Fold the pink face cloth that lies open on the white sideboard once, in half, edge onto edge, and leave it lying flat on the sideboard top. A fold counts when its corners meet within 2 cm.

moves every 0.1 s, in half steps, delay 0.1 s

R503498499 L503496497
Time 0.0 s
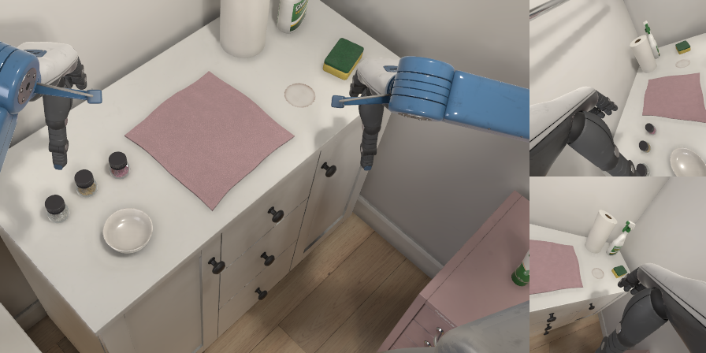C557 R559730428500600500499500600136t521485675i530648677m506649678r482650673l460647646e671690382 L430714411500600499500499400136t521515675i530352677m506351678r482350673l460353646e398719299

R497498497t500503501i500497501m500496500r500496500l500497501 L504500501500502500500t500497501i500503501m500504500r500504500l500503501
R489500496500504500500t500507501i500493501m500493500r500493500l500495503 L506504507500504500500t500493501i500507501m500507500r500507500l500505503
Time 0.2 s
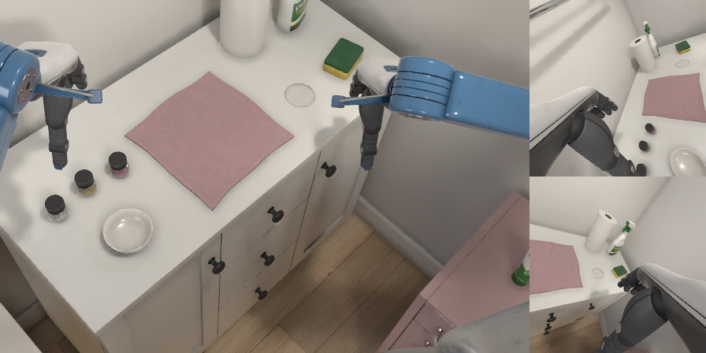C557 R559730428500600500499500600136t521485675i530648677m506649678r482650673l460647646e671690382 L431714411500600499500499400136t521515675i530352677m506351678r482350673l460353646e398719299

R471506491500508500500t500510501i500490501m500490500r500490500l500493504 L511514517500510500500t500490501i500510501m500510500r500510500l500507504
R451510488500510500500t500510500i500490500m500490500r500490500 L517522528501516498500t500490500i500510500m500510500r500510500
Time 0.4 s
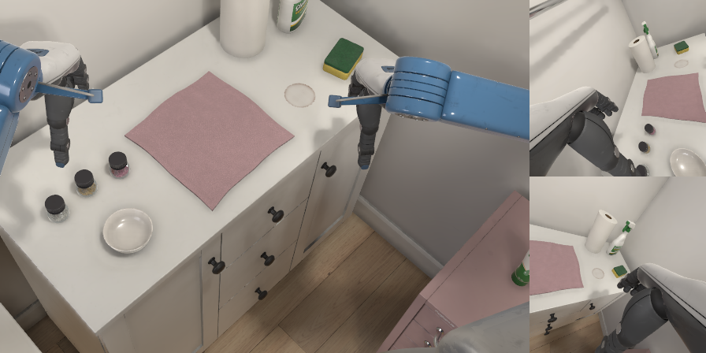C557 R558730427500600499501501600131t521490677i530642678m506644678r482644673l460643648e669691383 L431715412500600499498499400131t521510677i530358678m506357678r482356673l460356648e398719299

R429516484500514500500t500510500i500491500m500489500r500490500l501494503 L525534543501524498500t500490500i500509500m500511500r500510500l501506503
R411520480500518500500t500510500i500490500m500489500r500490500l501494503e396502528 L529544553501528498500t500490500i500510500m500511500r500510500l501506503
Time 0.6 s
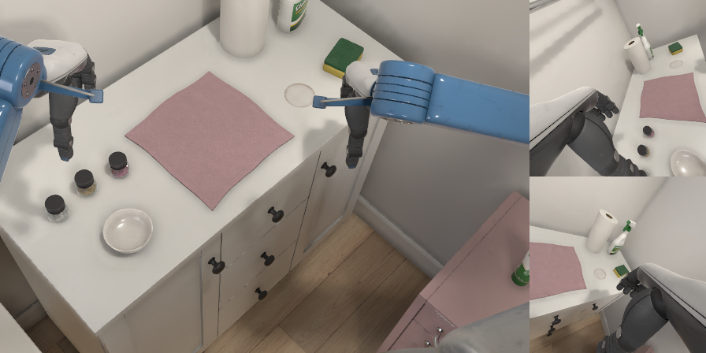C557 R552732426500600499504501600118t521497677i530635678m506637678r482637673l460639650e664692384 L433718416501600498492499400118t522503677i530365678m506363678r482363673l460361650e399720301

R399524478503522499500t500510500i500490500m500489500r500490500l500492503e388466531 L534552559501532498500t500490500i500510500m500511500r500511500l500508503
R395524478503522499500t500511500i500490500m500490500r500489500l500492503e380436530 L537554563501534496500t500489500i500510500m500510500r500511500l500508503
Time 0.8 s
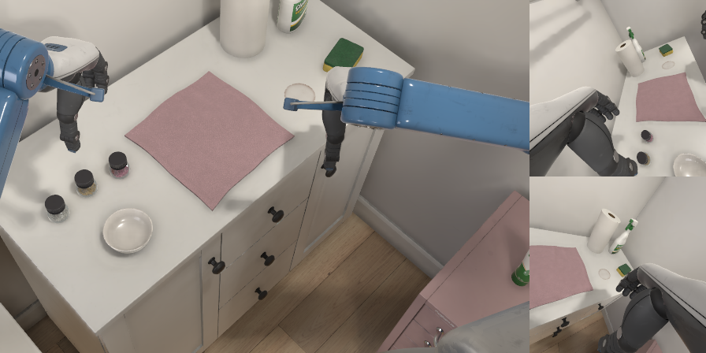C557 R542734424500600499512501599105t521503677i530629678m506629678r482630673l461635652e654693387 L436723422501600497481498402104t522497677i530371678m506371678r482369673l461365652e401721305

R395526478502522501500t500511500i500490500m500490500r500489500l500493502e376418524 L537554563501536496500t500489500i500510500m500510500r500511500l500507502
R396528476502522501500t500511500i500489500m500490500r500489500l500492502e373426515 L537558561503536497500t500489500i500510500m500510500r500510500l500508502
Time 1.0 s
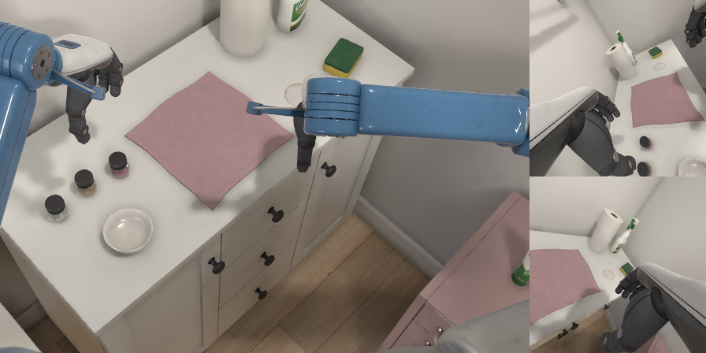C557 R534737423500600499518500598095t521508677i530624678m506624678r482625673l461631653e642686390 L438727426501600497472497404095t522492677i530376678m506376678r482375673l461369653e404723310

R399530480502522501500t500510500i500489500m500489500r500490500l500491501e371466503 L535562560503534497500t500490500i500511500m500511500r500510500l500509501
R399534478500522500500t500510500i500489500m500489500r500490500l500490500e369508492 L534564557503534497500t500490500i500511500m500511500r500511500l500510500
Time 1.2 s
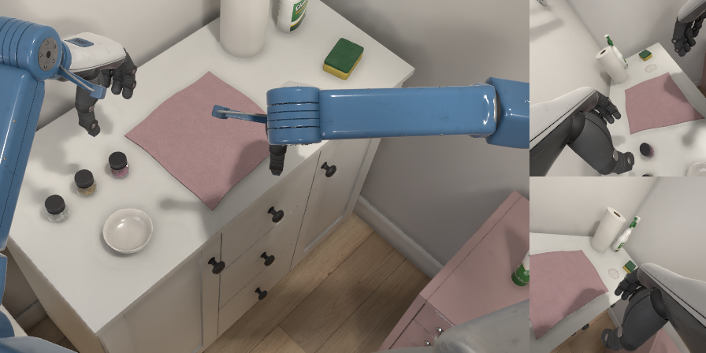C557 R521741420500600500528500596077t521517677i530615678m506616678r482616673l461624655e630678392 L443735434502600496457497410078t522483677i530384678m506384678r482384673l461376655e407726316

R401542478500522500500t500509500i500490500m500489500r500489500l500490500e372532483 L531566554501534496500t500491500i500511500m500511500r500511500l500510500
R406546478502522501500t500509500i500494500m500489500r500489500l500490500e377538476 L530568552503534497500t500491500i500506500m500511500r500511500l500510500
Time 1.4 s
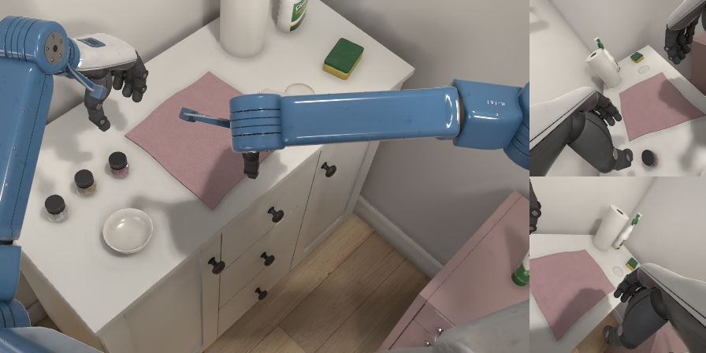C557 R510745418501600499536501593064t521523677i530608678m506609678r482610673l461617655e616678391 L446742440503600495446498416064t521477677i530392678m506391678r482391673l461383655e411728321

R418550480502520501500t500509500i500494500m500495500r500495500l500490500e389540472 L525566541503532497500t500491500i500506500m500505500r500505500l500510500
R432552483504518501500t500498500i500498500m500499500r500496500l500491500e409540470 L521562531503528497500t500502500i500502500m499500500r500504500l500509500
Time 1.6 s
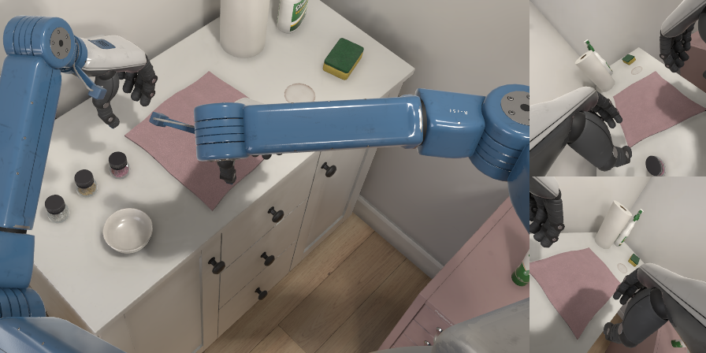C557 R503748417501600499541501591055t521527677i530604678m506603678r482604673l461612655e604682389 L448748444504600495439498421055t521473677i530396678m506397678r482396673l461388655e416729326

R451548488503514503500t501508498i500492498m500497499e431536474 L516552521503522499500t500492498i500509498m500503499
R469544491503512503500t500501500i500498500m500498500l500500499e455544477 L510544512503518499500t500499500i500502500m500502500l500500499
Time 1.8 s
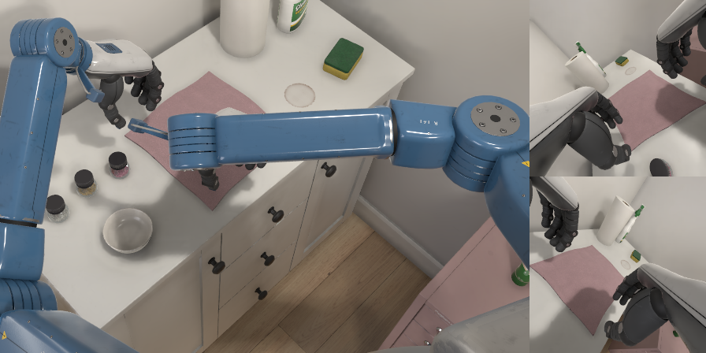C557 R494755415501600499549500587051t521529677i530602678m506602678r482601673l461604655e594685386 L450756449504600495429499430051t521471677i530398678m505398678r482399673l461396655e419731330

R487534495501508503500t500501500i500499500m500499500l500499500e470542483 L506530507501514498500t500499500i500501500m500501500l500501500
R497526497502506501500t500511498i500494499m500497499 L504518501t501489498i500505499m500503499
